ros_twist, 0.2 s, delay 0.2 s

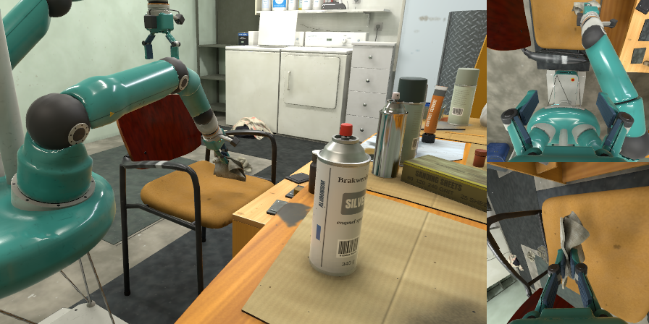R 751 -84 631, 56 0 -83, -83 0 -56, 7. L 528 -8 997, 0 0 -100, 0 -100 0, 96. Camera -330 -864 1087, 79 51 -33, 55 -84 1

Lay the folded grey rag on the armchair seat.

right_twist: {linear: {x: 0.023, y: 0.019, z: -0.030}, angular: {x: 0.01, y: -0.07, z: 0.00}}
right_gripper: {position: 0.004}
left_twist: {linear: {x: 0.000, y: 0.000, z: 0.000}, angular: {x: 0.00, y: 0.00, z: 0.00}}
left_gripper: {position: 0.096}
